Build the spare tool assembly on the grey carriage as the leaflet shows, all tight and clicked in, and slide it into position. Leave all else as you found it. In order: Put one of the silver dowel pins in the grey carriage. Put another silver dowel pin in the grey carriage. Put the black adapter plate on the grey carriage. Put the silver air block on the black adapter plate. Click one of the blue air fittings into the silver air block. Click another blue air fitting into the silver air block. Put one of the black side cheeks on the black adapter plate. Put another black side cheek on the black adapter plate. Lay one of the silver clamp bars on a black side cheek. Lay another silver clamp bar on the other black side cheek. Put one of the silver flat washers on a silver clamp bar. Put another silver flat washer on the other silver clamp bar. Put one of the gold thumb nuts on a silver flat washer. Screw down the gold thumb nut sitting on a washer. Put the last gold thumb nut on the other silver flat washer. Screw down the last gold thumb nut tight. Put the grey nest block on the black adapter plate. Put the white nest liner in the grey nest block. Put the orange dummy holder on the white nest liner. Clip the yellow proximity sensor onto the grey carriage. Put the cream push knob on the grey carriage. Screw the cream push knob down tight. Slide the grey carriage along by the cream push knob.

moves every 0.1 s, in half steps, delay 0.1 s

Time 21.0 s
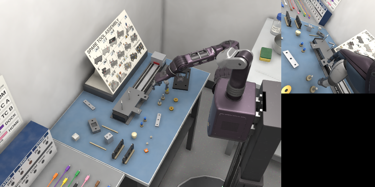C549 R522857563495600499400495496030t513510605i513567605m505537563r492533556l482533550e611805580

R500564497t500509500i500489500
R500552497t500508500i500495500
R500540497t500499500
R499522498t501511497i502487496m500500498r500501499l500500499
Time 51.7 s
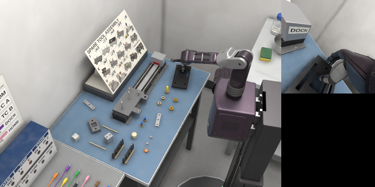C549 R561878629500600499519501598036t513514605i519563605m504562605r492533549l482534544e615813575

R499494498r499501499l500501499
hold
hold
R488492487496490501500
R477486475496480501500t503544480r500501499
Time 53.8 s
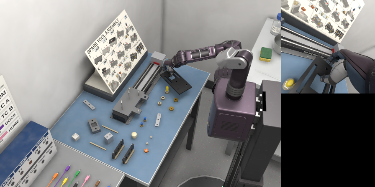C549 R534864603501600497439503579036t511514605i519562605m504562605r492536547l482535543e613800581

R464480464497468500500
R464480464497468500500e473468514
R464480464497468500500e473466514
R464480464497470500500e472470513
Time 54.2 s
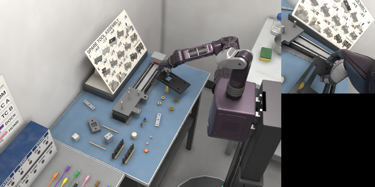C549 R527861596501600497423503563036t511514605i519562605m504562605r492536547l482535543e608794584

R465480466497470500500
R465478466499468498500
R465480466499468498500
R464480464499470498500
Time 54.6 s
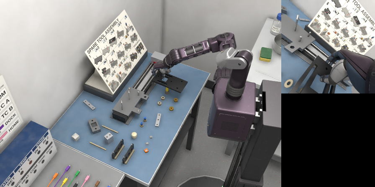C549 R520857590502600497411503545036t511514605i519562605m504562605r492536547l482535543e604794585

R466480463497470500500
R466480463497470500500
R467480465499468498500
R464480464499468498500
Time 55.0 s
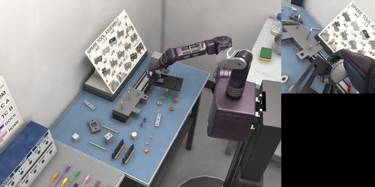C549 R513854583503600497403503526036t511514605i519562605m504562605r492536547l482535543e600799584

R466480463499468498500
R466480463499470498500
R467478465500470497500
R467480465500470497500
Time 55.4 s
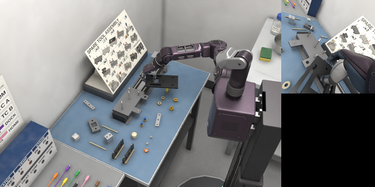C549 R506850577504600497400504504036t510514605i519562605m504562605r492536547l482535543e593805583

R465480466500470497500
R464480464499470498500
R466478463500470497500
R466478463502468499500
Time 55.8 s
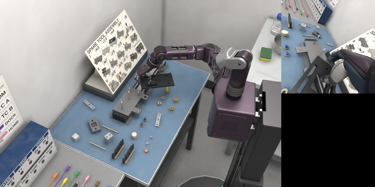C549 R498847570505600498402504483036t510514605i519562605m504562605r492536547l482535543e584809581

R466478463502468499500
R467480465499470498500e451500491
R467480465500470497500e450490492
R467480465500470497500e451484494
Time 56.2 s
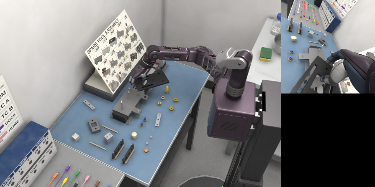C549 R491844563505600499408505462036t510514605i519562605m504562605r492536547l482535543e574810578

R466480463502468499500e450482492
R466482463502468499500t507544480e447482489
R466484463502470499500e448482486
R466486463500470497500e447480484
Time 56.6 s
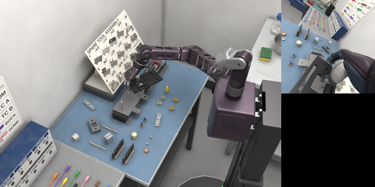C549 R484841557506600501418505443036t511514605i519562605m504562605r492536547l482535543e563806576

R466488463500470497500e445476483
R465490462502468499500e447478479
R465496462502470499500e447480474
R467502462502470499500e450484472
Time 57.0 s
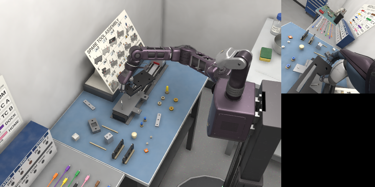C549 R477839550506600502433506426036t512514605i519562605m504562605r492536547l482535543e552802572

R471514467502470499500e452484471
R476524473502470499500e456486470
R484532482502472499500e463490473
R493532488503478500500e476496480
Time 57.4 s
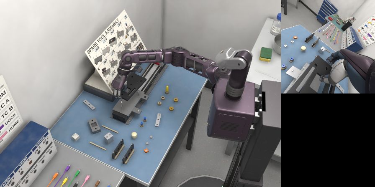C549 R471843544506600503449506414036t512514605i519562605m504562605r492536547l482535543e543800566

R500520493503486500500e490498490
hold
R502496499
hold
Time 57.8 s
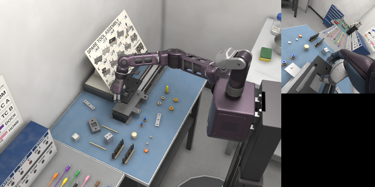C549 R470847543505600503457505410036t512514605i519562605m504562605r492536547l482535543e541800565

hold
hold
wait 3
R505496496504500499500
hold
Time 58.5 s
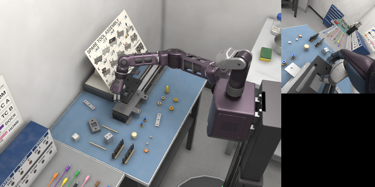C549 R470847543505600504457506410036t512514605i519562605m504562605r492536547l482535543e541800565

Rt504544480
hold
hold
R503498498500502500500
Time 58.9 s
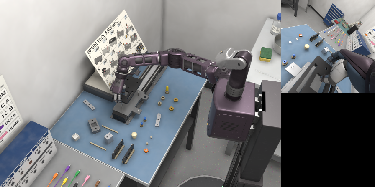C549 R471847543505600505457507410036t511514605i519562605m504562605r492536547l482535543e542800565

R503500498497504502500
R503504498497504502500
R503504498498502501500
R502502496
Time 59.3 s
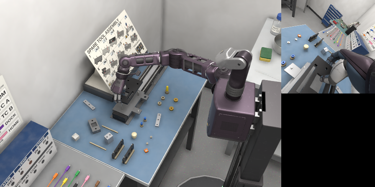C549 R471849543504600502455503411036t511514605i519562605m504562605r492536547l482535543e543801566

R502502496
R502502496
R500502497
R500504497
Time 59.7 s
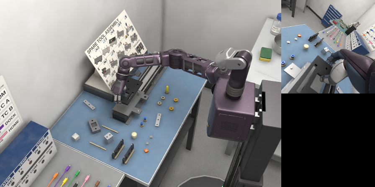C549 R471850543504600502455503411036t511514605i519562605m504562605r492536547l482535543e543802566

R502506499
R503494498
hold
hold
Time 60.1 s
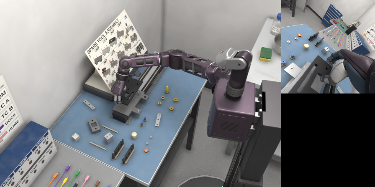C549 R471850543504600502455504411036t511514605i519563605m504563605r492536547l482535543e543802566

R500498497
hold
hold
R503492498501500502500
R502488496
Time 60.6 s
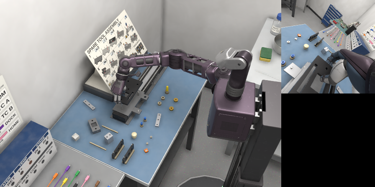C549 R471849543504600502455503411036t511514605i519563605m504563605r492536547l482535543e543802566

R502484496
R502480496
Re501488504
R502490499
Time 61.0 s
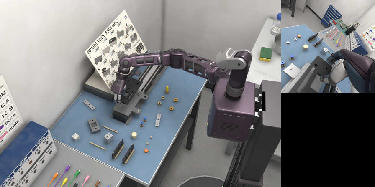C549 R471847543503600501455503411036t511514605i519563605m504563605r492536547l482535543e543801566

hold
hold
hold
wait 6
R502498496502502499500
